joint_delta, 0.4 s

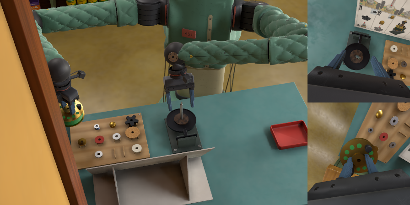R joints 104 68 -86 106 -80 105 -110, 699 -458 145, 0 0 -100, 50 86 0, 37. L joints 119 25 -100 123 88 -90 -65, 623 -27 135, 44 15 -88, 32 -95 0, 76. Torso joints 454. Camera 1808 104 1514, -65 -13 -75, -16 99 -4

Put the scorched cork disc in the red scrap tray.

R500500500500500500500490 L485500489509479506512496
